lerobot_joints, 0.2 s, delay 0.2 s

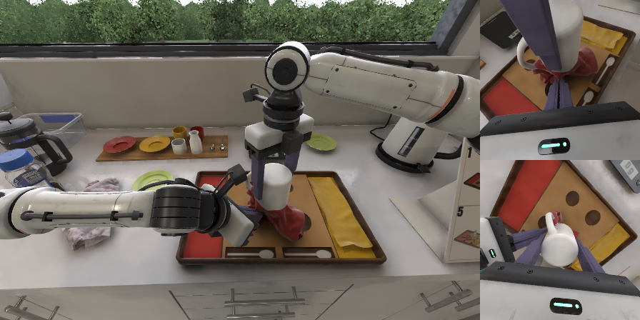R joints 99 27 -86 93 99 -99 40, 459 -99 135, -2 -2 -100, 46 -89 1, 77. L joints 76 29 -89 123 44 -62 51, 436 -59 53, 44 -52 -73, -77 -64 -1, 2. Torso joints 333. Base. Head -3 39. Camera 156 -5 464, 78 -4 -63, -5 -100 0
{"right_j1.pos": 98.9, "right_j2.pos": 26.5, "right_j3.pos": -86.2, "right_j4.pos": 93.5, "right_j5.pos": 99.1, "right_j6.pos": -98.6, "right_j7.pos": 40.3, "right_grip.pos": 60, "left_j1.pos": 76.1, "left_j2.pos": 29.4, "left_j3.pos": -89.4, "left_j4.pos": 123.1, "left_j5.pos": 44.4, "left_j6.pos": -61.6, "left_j7.pos": 50.9, "left_grip.pos": 2, "t1.pos": 333.3, "forward.pos": 0.0, "left.pos": 0.0, "turn_left.pos": 0.0, "pan.pos": -3.0, "tilt.pos": 39.0}

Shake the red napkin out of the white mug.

{"right_j1.pos": 99.0, "right_j2.pos": 27.0, "right_j3.pos": -85.8, "right_j4.pos": 93.9, "right_j5.pos": 98.8, "right_j6.pos": -98.0, "right_j7.pos": 40.5, "right_grip.pos": 52, "left_j1.pos": 75.3, "left_j2.pos": 29.2, "left_j3.pos": -90.9, "left_j4.pos": 122.4, "left_j5.pos": 43.2, "left_j6.pos": -60.5, "left_j7.pos": 51.1, "left_grip.pos": 0, "t1.pos": 334.3, "forward.pos": -0.1, "left.pos": 0.1, "turn_left.pos": 0.0, "pan.pos": -3.1, "tilt.pos": 39.0}
